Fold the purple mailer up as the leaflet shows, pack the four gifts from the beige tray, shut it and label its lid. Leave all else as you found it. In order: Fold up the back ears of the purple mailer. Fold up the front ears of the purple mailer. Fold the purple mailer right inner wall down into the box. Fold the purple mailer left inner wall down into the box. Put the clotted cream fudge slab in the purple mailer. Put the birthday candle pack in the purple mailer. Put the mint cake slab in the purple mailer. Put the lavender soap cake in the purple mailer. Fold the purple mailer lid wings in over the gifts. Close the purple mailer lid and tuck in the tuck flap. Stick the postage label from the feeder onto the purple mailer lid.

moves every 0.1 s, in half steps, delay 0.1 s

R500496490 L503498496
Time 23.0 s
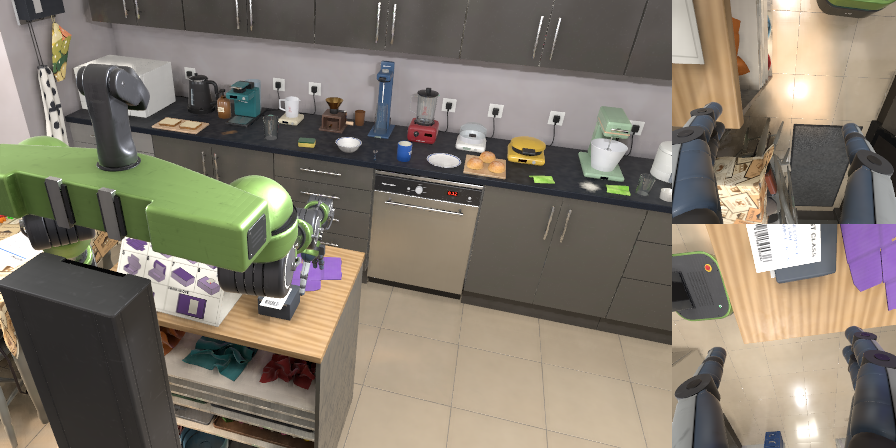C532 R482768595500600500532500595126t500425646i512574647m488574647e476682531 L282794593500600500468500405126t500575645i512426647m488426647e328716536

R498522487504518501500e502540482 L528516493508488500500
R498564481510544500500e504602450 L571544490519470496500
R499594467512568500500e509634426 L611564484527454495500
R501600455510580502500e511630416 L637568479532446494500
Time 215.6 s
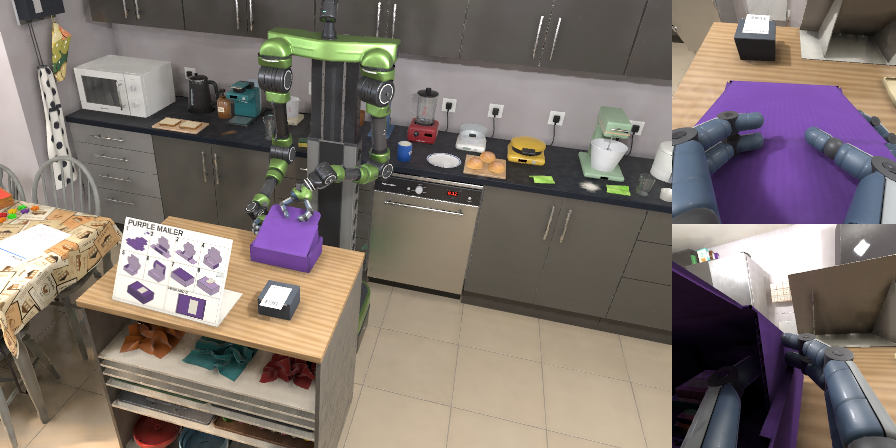C532 R427795706492481402400501508000t500490645i512505645m488507645e439764833 L460781706473559424406501534040t500529630i512472631m488473630e552764799

L497520487482500509500
Lm500497503
L499510496
hold
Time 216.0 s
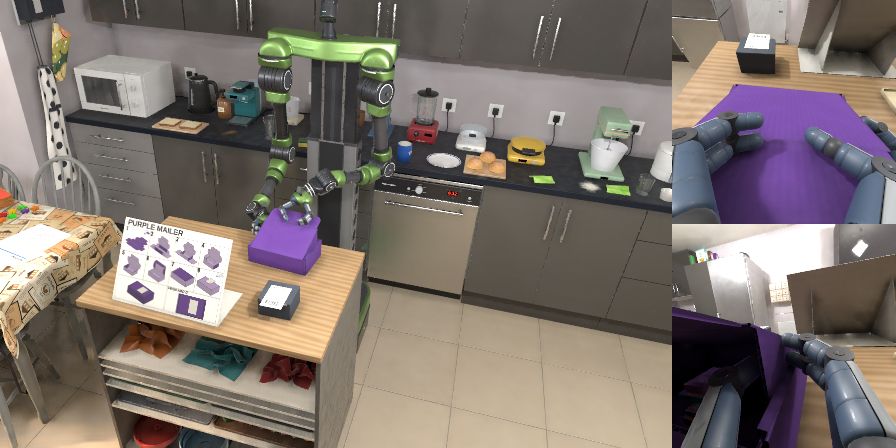C532 R427795706491480402400501509000t500490645i512506645m488508645e439764833 L459783704471550418406501534040t500529630i512472631m488472630e555764802

hold
L498508498502500500500
L503496507511500498500
L507486518521502496500m500496504
L508480520524502495500
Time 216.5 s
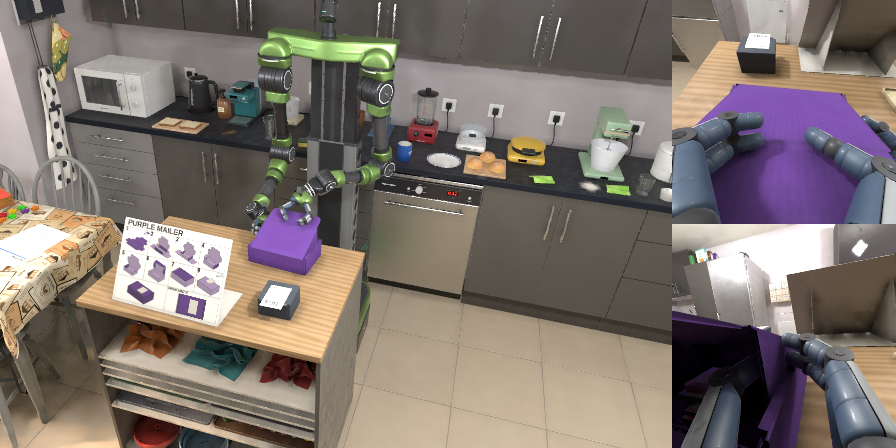C532 R427795706491480402400501509000t500491645i512506646m488508645e439764833 L459783705472551419406501534040t500529630i512472631m488472631e555764802

L509482518519500496500
L505486513m500500499
Lm500501499
Lm500502498
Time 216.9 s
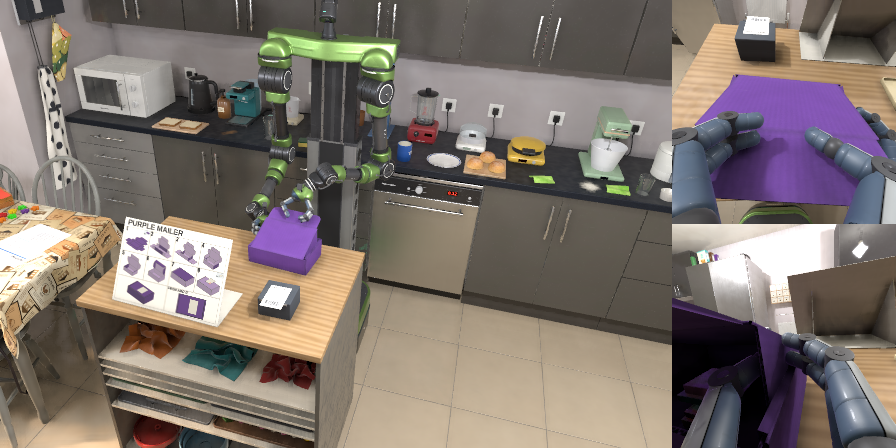C532 R427795706492480402400501508000t500491645i512506646m488508645e439765833 L460781707473560425406500534042t500529630i512472631m488469634e554764801

Lm500503498
hold
hold
Rt500505498i500496499m500496499 Lm500501499
Rt500499500i500499500m500499500
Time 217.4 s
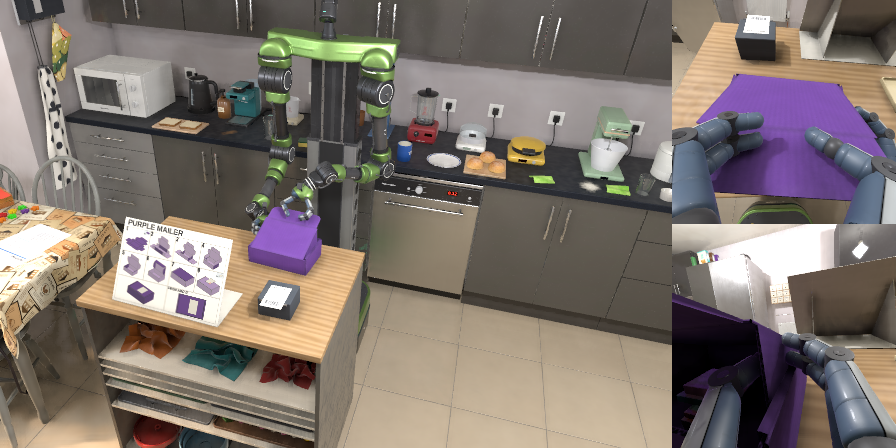C532 R427795706492479402400501508000t500490645i512506646m488508645e439765833 L461780708473561426406500534040t500529630i512472631m488472631e554764801

Rt500498500i500501500m500502500
Rt500497500i500503500m500503500
Rt500497500i500504500m500504500
Rt500492500i500510500m500508500
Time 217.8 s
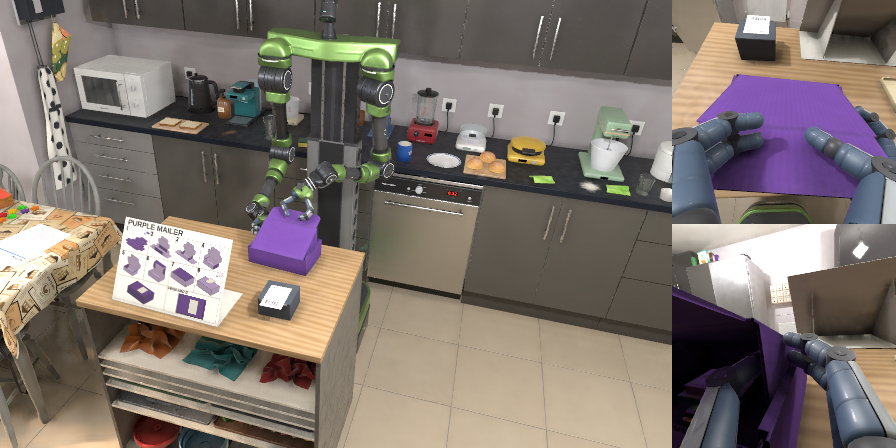C532 R427795706492479402400501508004t500488645i512508646m488510645e439765833 L461780708473561426406500534040t500529630i512472631m488472631e554764801

Rt500481500i500518500m500517501
Rt500470499i500525500m500524501
Rt500462497i500528500m500528501
Rt500463495i500524500m500523500 Lm500499500
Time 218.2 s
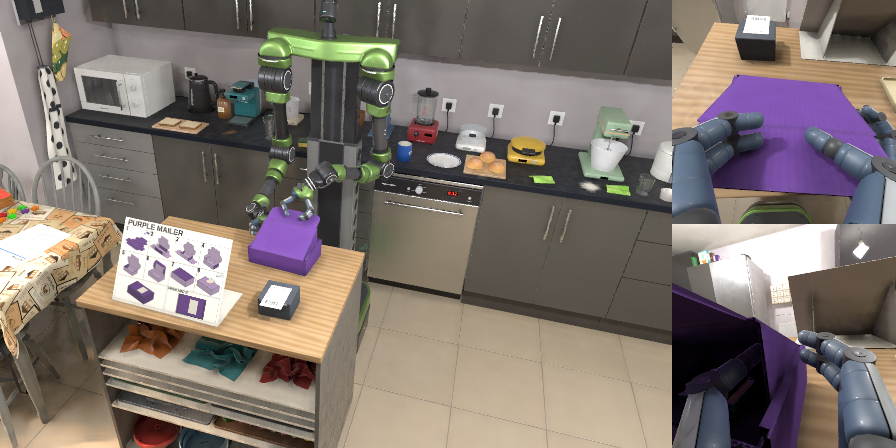C532 R427795706492479402400501508046t500465645i512528647m488529647e439765833 L461780708473561426406500534040t500529630i512472631m488472631e554764801

Rt500472495m500515500
hold
Rt500494499
Rt500501502
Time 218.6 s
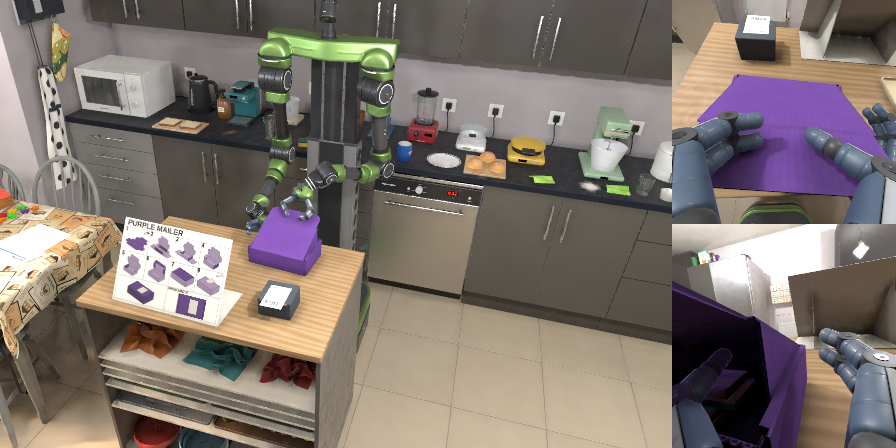C532 R427795706492479403400501508097t500433640i512547647m488547647e439765833 L461780708473561426406500534040t500529630i512472631m488472631e554764801

Rt500506503
Rt500510504
R503496515t500511503
R506494542t500511503
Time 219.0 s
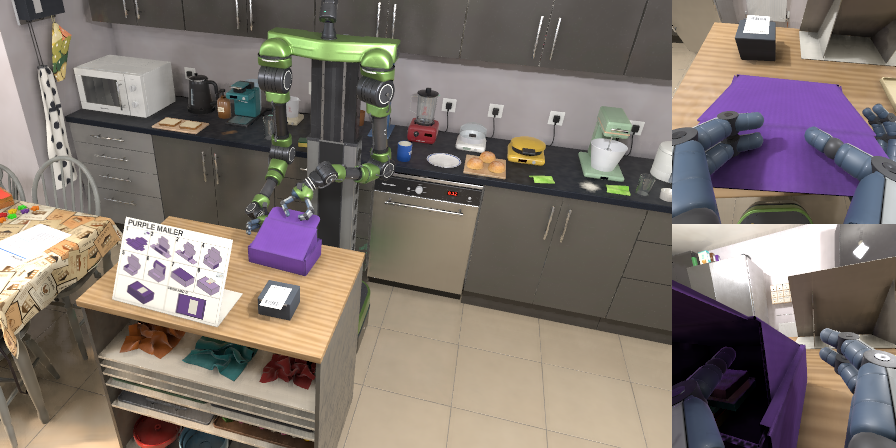C532 R427795706492479403400501508091t500439643i512547647m488547647e439765833 L461780708473561426406500534040t500529630i512472631m488472631e554764801

R503490558504490493500t500510502
R497486556508472479500t500507501
R484486548517456469500
R475490542526450464500
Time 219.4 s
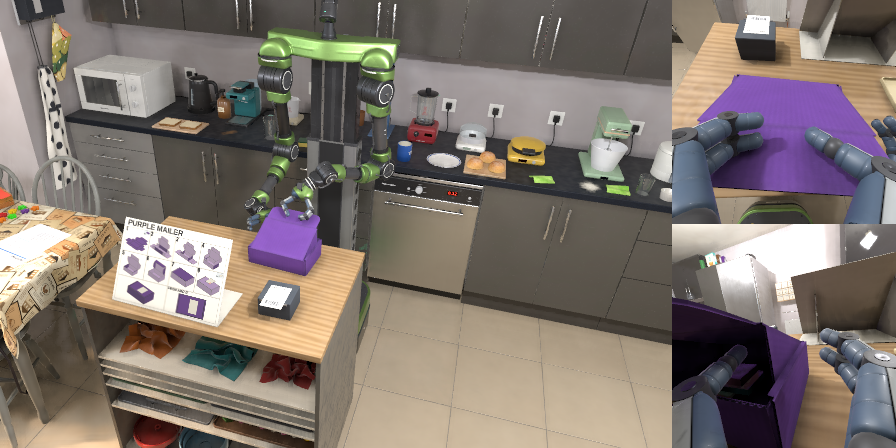C532 R427793715499482402400507499080t500450646i512547647m488547647e443763838 L461780708473561426406500534040t500529630i512472631m488472631e554764801

R464488538538450465500
R456486536548454467500
R450476527557460471500
R452464515562466476500
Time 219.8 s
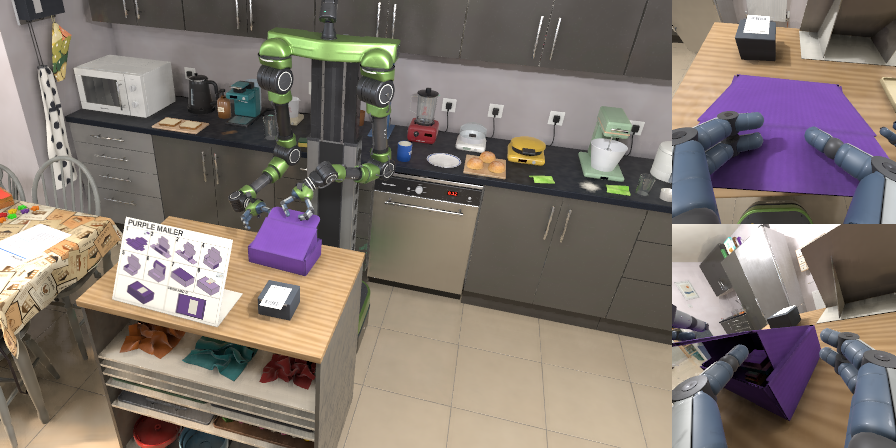C532 R422792721525501403408530476079t500451646i512547647m488547647e445764832 L461780708473561426406500534040t500529630i512472631m488472630e554764801

R459454500566472479500
R472446488569476481500
R488440481570480486500
R502438478572484488500
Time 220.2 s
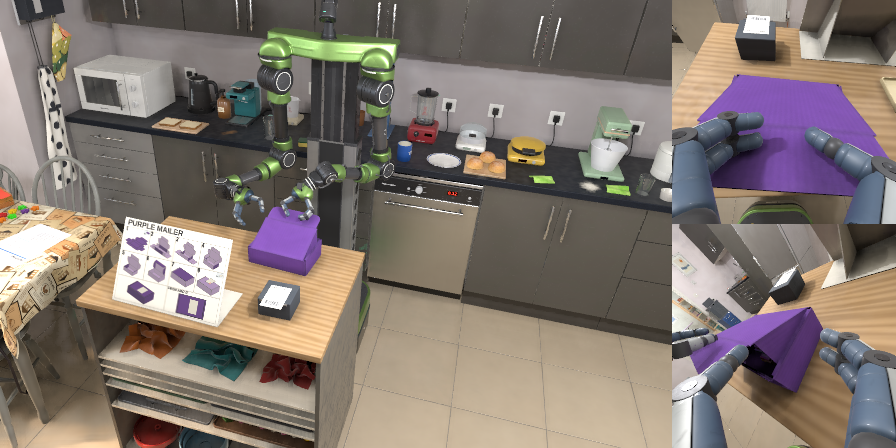C532 R416785721543532416417550477079t500451646i512547647m488547647e440765824 L461780708473561426406500534040t500529630i512472631m488472630e554764801

R515438477572488488500
R524440472574490486500
R532446462573492484500 Lm500501500
R541458447573494484500
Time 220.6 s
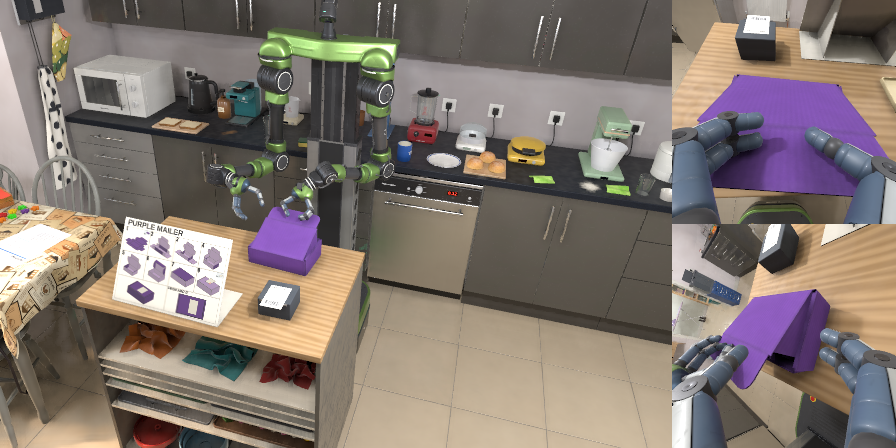C532 R418776717551561439422562495079t500451646i512547647m488547647e432766816 L461780708473561426406500534040t500529630i512472631m488472630e554764801

R545486430569496483500
R547524410563496482500
R539548410548496483500
R529554428533496488500
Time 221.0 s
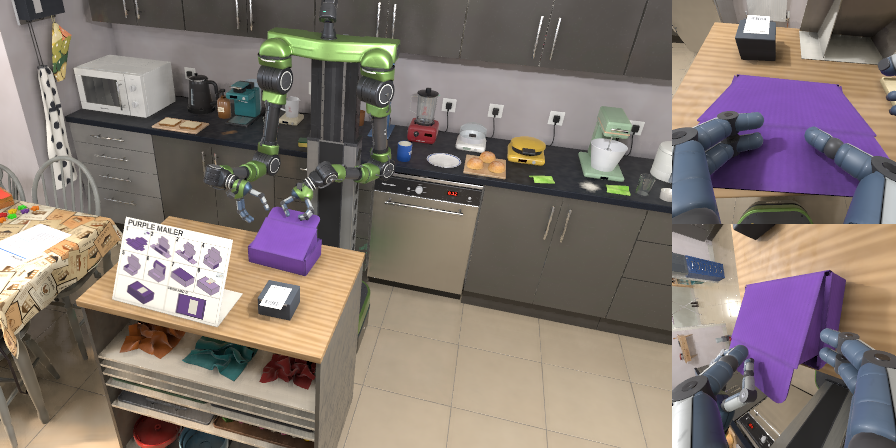C532 R426776705560574468428567518079t500451646i512547647m488547647e423764801 L461780708473561426406500534040t500529630i512472631m488472630e554764801

R517544457518498493500
R508526479 L502500502500500500500
hold
hold
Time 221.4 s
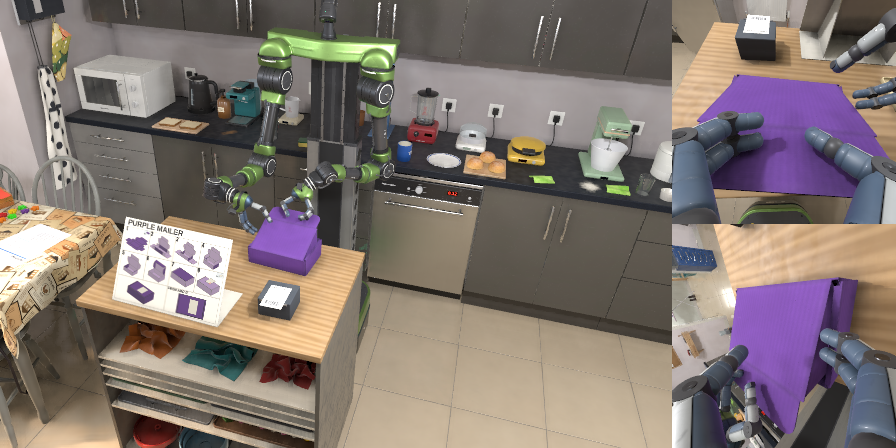C532 R429783697563574478430567525079t500451646i512547647m488547647e420761791 L461780708473561426406500534040t500529630i512472631m488472630e554764801

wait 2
Lm500500501
R502500502
R503512496502502502500 L504500503
R506526491503502507500 L506502501m500499500
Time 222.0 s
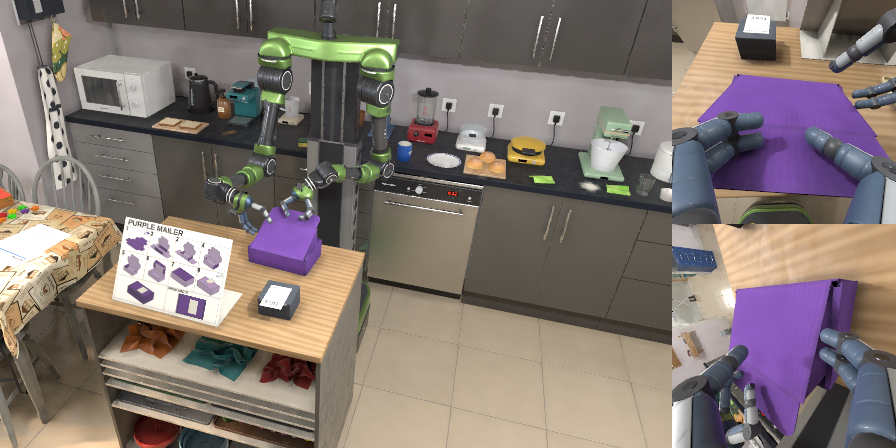C532 R429783697563574477430567525079t500451646i512547647m488547647e420761791 L461780708473561426406500534040t500529630i512472631m488473631e554764801

R506538489504502509500 L506504499500502500500
R506542491504500511500 L506504499
R505536497502500509500 Lm500498500
R504526499503500507500 L504500503
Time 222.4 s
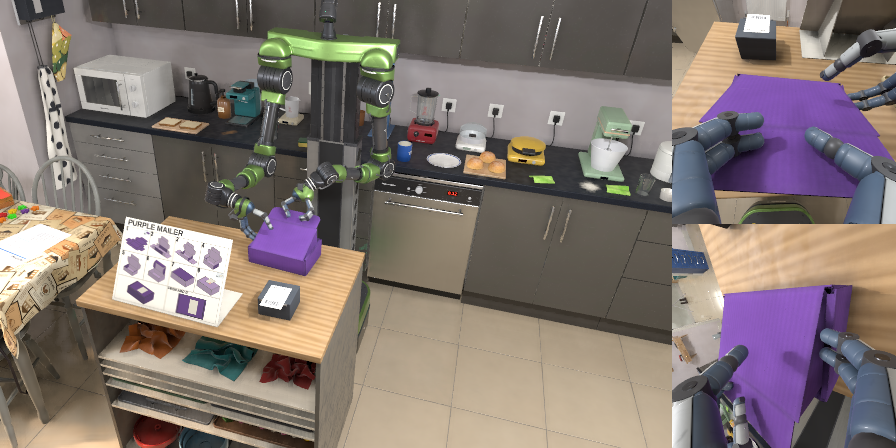C532 R429788695560577478428564527079t500451646i512547647m488547647e420760790 L461781708473562426406500535040t500529630i512472631m488473630e554764801

R504520501501500504500m500503500
R506516501i500505501
Ri500507501m500507501
Ri500508501m500509501 Lm500499501
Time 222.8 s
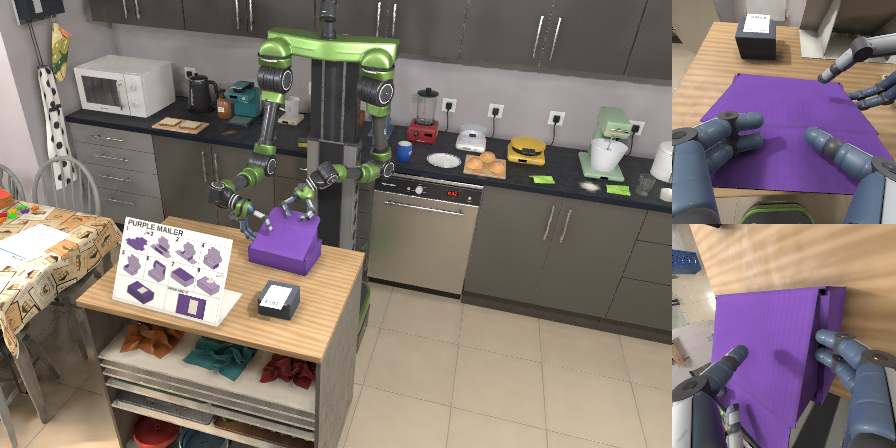C532 R429790695556580479425560528074t500451646i512542646m488542646e420760789 L461781708472561426406500535040t500529630i512472631m488472630e554764801

Ri500510501m500510501
Ri500511501m500511501
R508514500502500502500i500512501m500512501 L499508496498500502500
R511518498504500511500i500513501m500513501 L496526489493500503500
R513520498507500518500i500513501m500514500 L495538483487500505500
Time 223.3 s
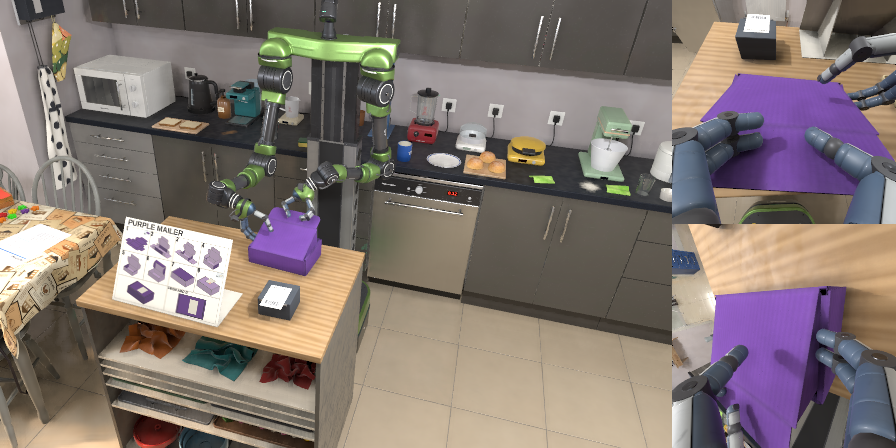C532 R429790695555581479424559528075t500451646i512543646m488543646e421760789 L461781708472561426406500535040t500529630i512472631m488472631e554764801

R513522498507500518500i500514500m500514500 L494542480478500510500
R513524498509500518500m500515500 L495540485473500511500
R511526498510500520500i500515500m500515500 L497538493474500509500
R513528498511500525500i500515500m500516500 L502538502480500508500
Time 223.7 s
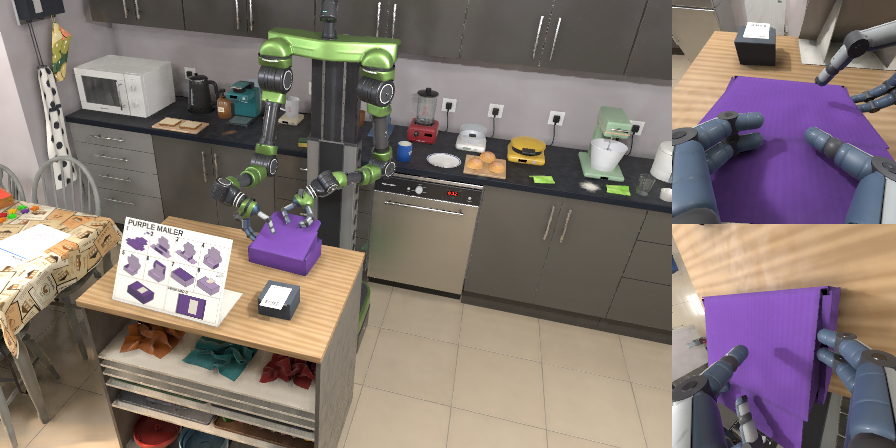C532 R430791694545588483418548530076t500451646i512545647m488544646e422760789 L461787705470552420406500535040t500529630i512472631m488472631e556763803

R511530498512500529500i500515500 L504540509487500505500
R508530500509500524500i500516499m500516499 L504536509
R504528501m500516499 L503524507496500501500
Rm500516499
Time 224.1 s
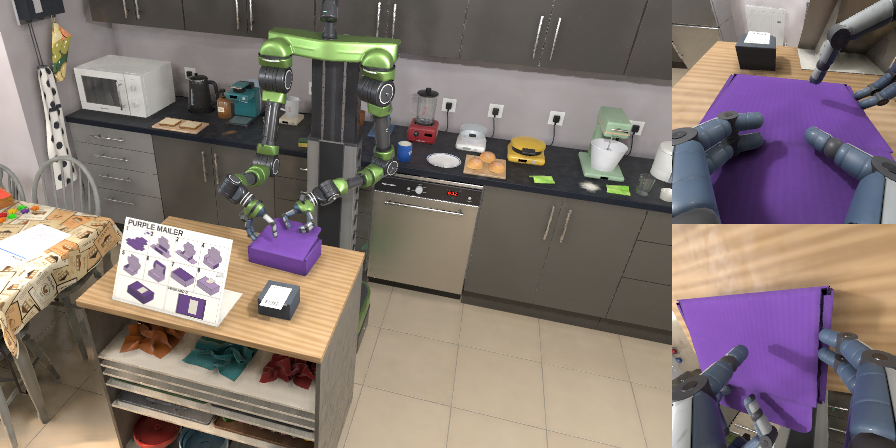C532 R432792694529595489411531533078t500451646i512546647m488546647e424760787 L461793706469543415406500535040t500529630i512472631m488472631e558762805

R497522504500498498500i500515499m500516499 L498504502
Lm500500499
Rm500516499 L496500499
R495522503500500498500 L498502502
